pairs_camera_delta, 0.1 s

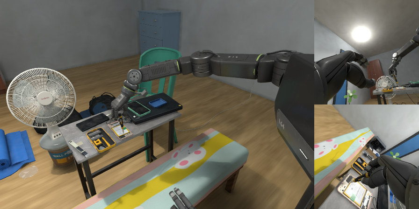R -165 64 882, -2 84 54, -77 33 -54, 6, tips 11 31 104, 19 48 104, 5 50 104, -9 36 47, -18 35 42. L 59 261 531, -44 -27 86, 43 77 46, 40, tips 13 -13 104, 20 -66 105, 5 -66 105, -9 -34 56, -18 -33 50. Camera 602, 0 -87 -50

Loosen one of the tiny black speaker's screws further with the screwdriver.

R: position x=+1 y=-2 z=-1 rotation rx=+0.3 ry=+20.7 rz=+12.8 grip=-6 thumb thumb_x=+3 thumb_y=+17 thumb_z=-7 index index_x=-1 index_y=-10 index_z=-5 middle middle_x=+0 middle_y=-9 middle_z=-4 ring ring_x=+0 ring_y=-1 ring_z=+0 little little_x=+0 little_y=+0 little_z=+0 | L: position x=+0 y=+0 z=+0 grip=-1 thumb thumb_x=+0 thumb_y=+0 thumb_z=+0 index index_x=+0 index_y=+0 index_z=+0 middle middle_x=+0 middle_y=+0 middle_z=+0 ring ring_x=+0 ring_y=+0 ring_z=-1 little little_x=+0 little_y=+0 little_z=+0
